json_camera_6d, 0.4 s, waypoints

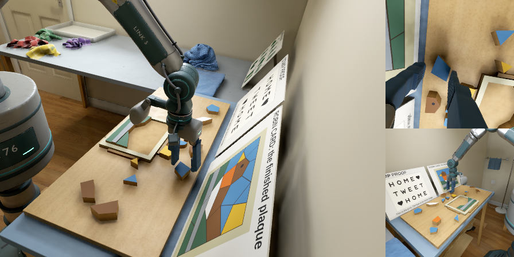R -47 92 727, -8 81 58, -90 -32 31, 52. Camera 554, 9 -81 -58
{"arm": {"position": [-0.047, 0.092, 0.727], "rotation": [-0.435, 0.495, -0.753, -0.897, -0.317, 0.310], "gripper": 0.052}}

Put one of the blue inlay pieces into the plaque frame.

{"arm": {"position": [-0.047, 0.112, 0.743], "rotation": [-0.435, 0.496, -0.752, -0.897, -0.316, 0.310], "gripper": 0.052}}
